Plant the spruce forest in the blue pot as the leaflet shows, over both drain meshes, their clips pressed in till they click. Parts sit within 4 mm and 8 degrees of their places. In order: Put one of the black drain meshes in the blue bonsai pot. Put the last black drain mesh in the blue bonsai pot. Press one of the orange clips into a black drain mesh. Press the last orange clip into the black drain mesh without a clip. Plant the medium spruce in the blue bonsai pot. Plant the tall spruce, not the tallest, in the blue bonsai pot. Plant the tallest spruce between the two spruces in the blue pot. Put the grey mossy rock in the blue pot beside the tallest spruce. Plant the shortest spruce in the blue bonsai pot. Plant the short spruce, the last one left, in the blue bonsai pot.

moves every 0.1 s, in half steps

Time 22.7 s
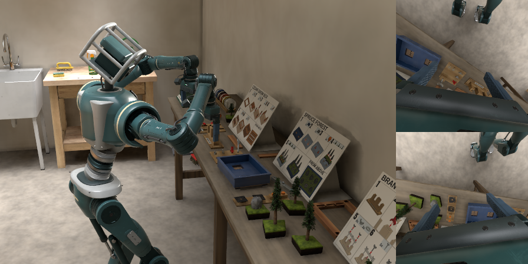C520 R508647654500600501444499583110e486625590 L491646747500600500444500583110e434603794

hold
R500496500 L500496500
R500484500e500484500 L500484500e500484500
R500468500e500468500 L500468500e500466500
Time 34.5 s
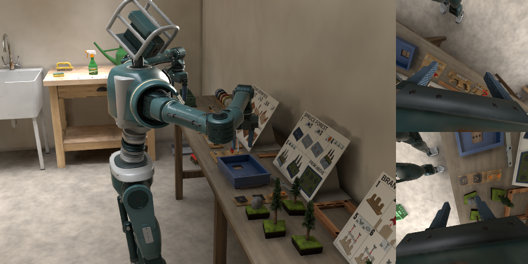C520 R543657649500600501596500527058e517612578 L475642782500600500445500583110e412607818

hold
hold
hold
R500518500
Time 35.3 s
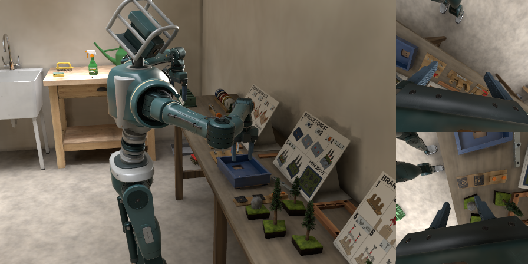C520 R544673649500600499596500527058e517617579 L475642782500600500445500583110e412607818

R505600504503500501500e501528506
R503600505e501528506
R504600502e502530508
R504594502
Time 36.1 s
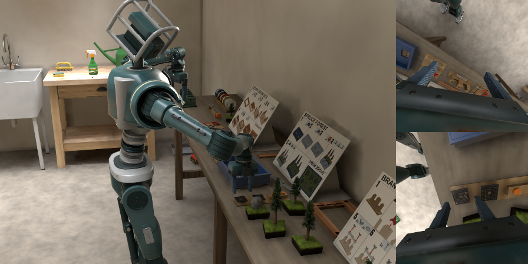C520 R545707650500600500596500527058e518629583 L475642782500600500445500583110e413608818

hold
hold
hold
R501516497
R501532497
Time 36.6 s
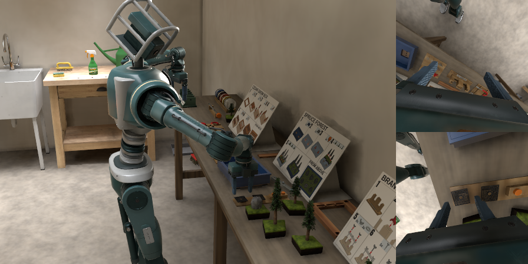C520 R545708650500600500596500527058e518630584 L475642782500600500445500583110e413608818

R499538498
R498532501
R499520498
R500508500
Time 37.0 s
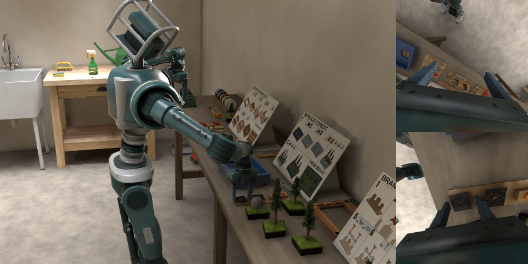C520 R545714650500600500596500528058e518632585 L475642782500600500445500583110e413608818

hold
R500500500500500500472
hold
hold
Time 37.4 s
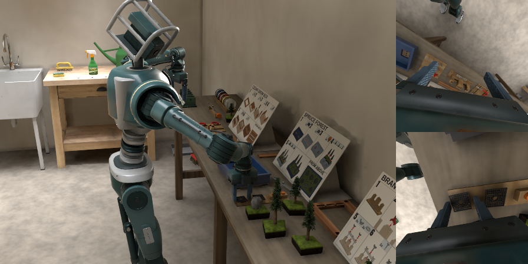C520 R545715650500600500596500528048e518632585 L475642782500600500445500583110e413608818

hold
hold
hold
R500496500
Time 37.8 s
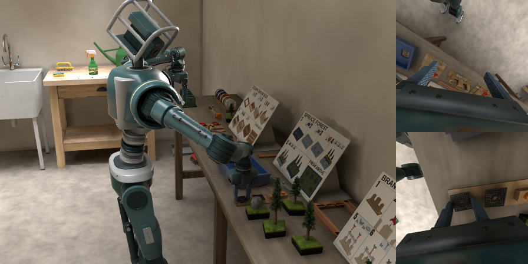C520 R545715650500600500596500528043e518632585 L475642782500600500445500583110e413608818

R500478500
R500458507
R500440528
R502436550
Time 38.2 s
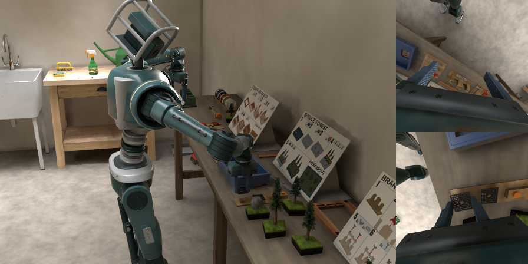C520 R545705654500600501596500527043e519630585 L475642782500600500445500583110e413608818

R502450575
R502468594
R502484603e548508586
R503490605
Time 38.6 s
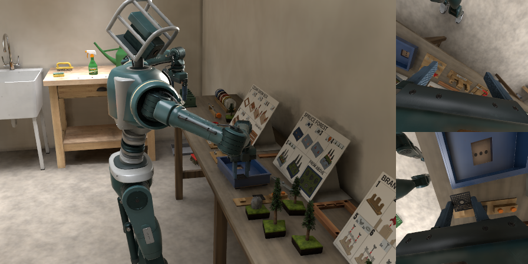C520 R546699673500600500596500527043e528631598 L475642782500600500445500583110e413608818

R502496606
R503498605
R504500606
R504500606
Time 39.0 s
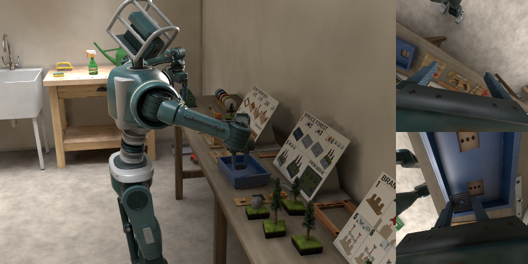C520 R546698693499600500596501527043e534633619 L475642782500600500445500583110e413608818

R506502605
R511502605
R512502600
R512502591
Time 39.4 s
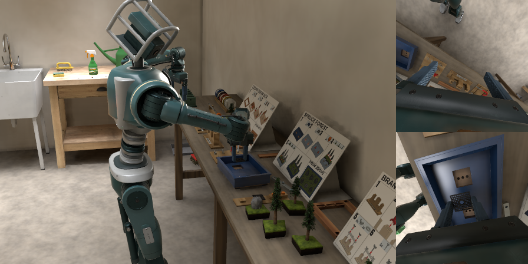C520 R548699717499600500596501527043e535634641 L475642782500600500445500583110e413608818

R509502571
R507502547
R504500526
hold
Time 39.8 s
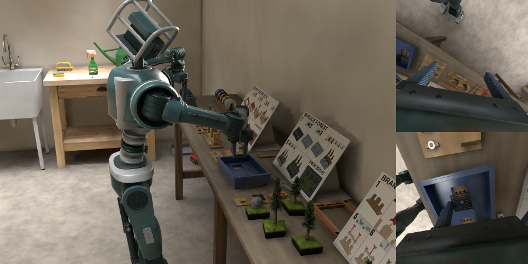C520 R549699726499600500596501527043e532634653 L475642782500600500445500583110e413608818

hold
hold
R497516499500502500500
R495532499
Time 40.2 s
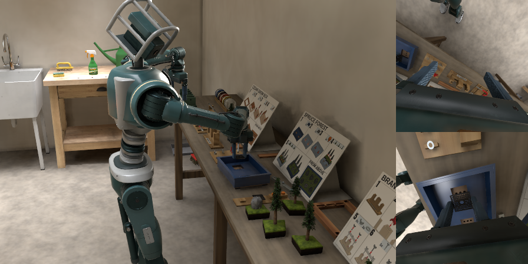C520 R549701726499600500596500527043e532634653 L475642782500600500445500583110e413608818

R495542499
R495542499
R496538500
R500530500
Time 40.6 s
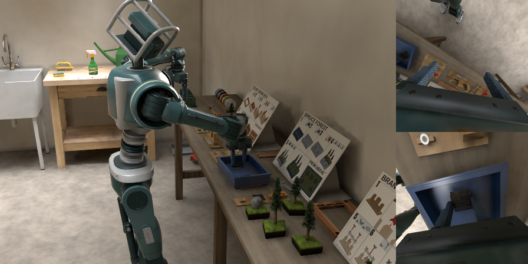C520 R548710726500600500596500527043e531638654 L475642782500600500445500583110e413608818

R500522500
R500516500
R500508500
hold
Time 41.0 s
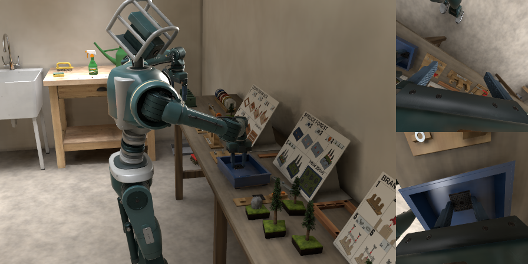C520 R548712726500600500596500527043e530640655 L475642782500600500445500583110e413608818

hold
R500500500500500500514
R500500500500500500511
hold
hold
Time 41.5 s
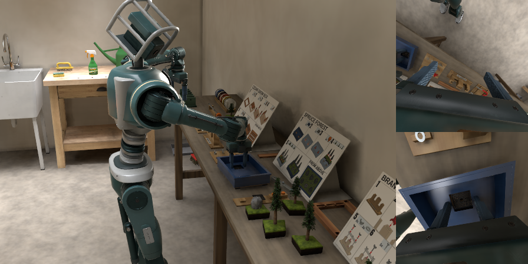C520 R548712726500600500596500527054e530640655 L475642782500600500445500583110e413608818

R500488500
R500468500
R503450489500500500504
R507438468500502500500
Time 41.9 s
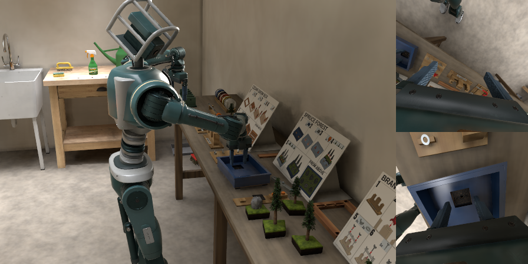C520 R548707725500600501596500527055e531637653 L475642782500600500445500583110e413608818

R510442443
R515454419500504500500
R519472403500506500500
R521482397498506501500
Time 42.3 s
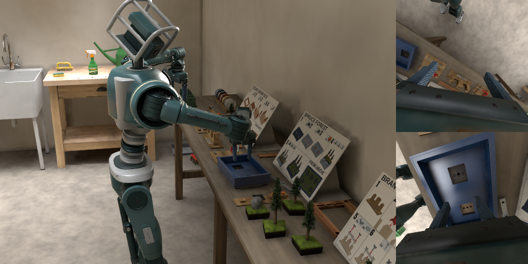C520 R551697710501600501597499524058e536633636 L475642782500600500445500583110e413608818

R523494396498504501500
R525504397498504501500
R525514400501504502500
R526520401501504502500
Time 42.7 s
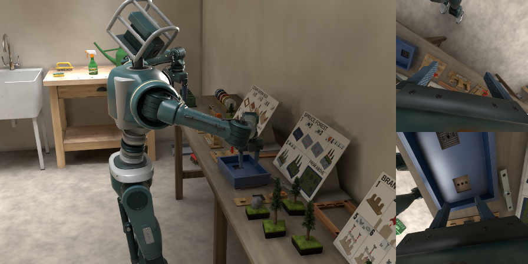C520 R556697688500600501598500521058e534631616 L475642782500600500445500583110e413608818

R526526401500504500500
R522528403498504501500
R519530403498504501500
R518530408500504500500
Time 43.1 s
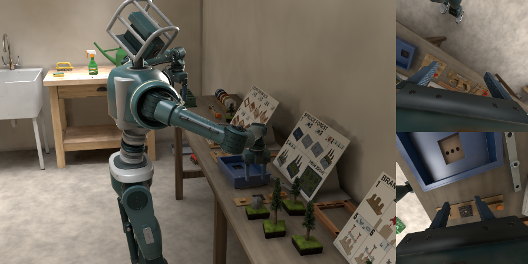C520 R560702670500600501598500518058e529631601 L475642782500600500445500583110e413608818

R514528422500504500500
R510520443
R507512468
R502506487
